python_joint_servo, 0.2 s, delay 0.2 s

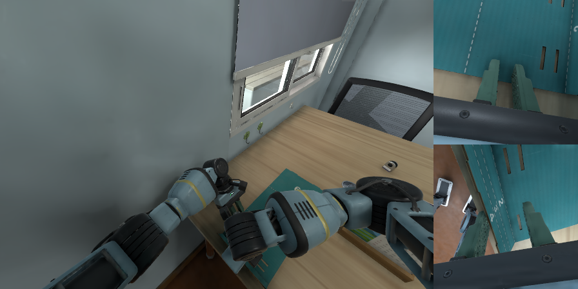R joints 87 26 -98 125 55 -96 61, 318 -91 63, 12 -13 -98, 64 -75 17, 43. L joints 69 -13 -43 39 63 -94 -103, 445 -106 18, -49 -42 -76, -65 76 0, 18. Torso joints 446. Head -3 41. Camera 172 -3 618, 75 -4 -66, -5 -100 0
right.servo_j([1.511, 0.453, -1.719, 2.186, 0.958, -1.679, 1.066])
right.gripper.move(0.043)
left.servo_j([1.213, -0.235, -0.755, 0.686, 1.095, -1.633, -1.802])
left.gripper.move(0.018)
torso.move(0.446)
head.move(-0.052, 0.720)

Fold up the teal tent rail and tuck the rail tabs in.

right.servo_j([1.513, 0.458, -1.714, 2.180, 0.968, -1.674, 1.054])
right.gripper.move(0.000)
left.servo_j([1.208, -0.243, -0.765, 0.653, 1.079, -1.602, -1.820])
torso.move(0.445)
head.move(-0.050, 0.719)
